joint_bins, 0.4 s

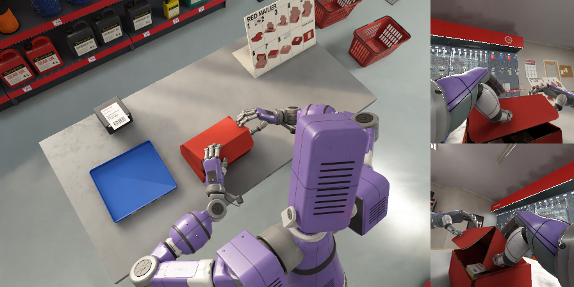R joints 77 65 -91 88 25 54 68, 471 -164 136, 10 90 -43, 52 32 79, 47, tips 15 15 125, 21 77 125, 4 78 125, -12 78 122. L joints 65 51 -86 136 135 51 -56, 422 -11 175, 51 -70 -50, -71 -1 -71, 47, tips 16 -16 125, 21 -77 126, 4 -78 126, -12 -79 122. Torso joints 481. Base. Camera 89 331 1235, 32 -29 -90, -58 -81 6

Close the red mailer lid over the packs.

128 128 128 128 128 128 128 120 128 128 128 128 129 128 128 128 128 128 128 128 127 126 129 121 124 124 133 125 127 128 128 128 128 128 128 128 128 128 128 128 128 128 128 128
